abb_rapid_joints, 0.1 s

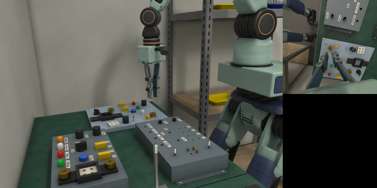R joints -1 24 -22 127 18 32 29, 386 -117 98, 0 1 -100, 90 44 1, 16. Torso joints 380. Base. Camera 713 704 348, -31 -91 -28, -94 33 -3
MoveAbsJ [-1.0,23.7,-22.4,127.1,18.0,32.3,28.8], vmax, fine, tool0;
g_MoveTo 16.0;
Set_torso [380.2];
Set_base [0.0,0.0,0.0];

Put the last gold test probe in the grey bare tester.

MoveAbsJ [5.3,26.2,-23.8,124.6,19.4,32.6,25.9], vmax, fine, tool0;
Set_base [-0.1,0.1,0.0];
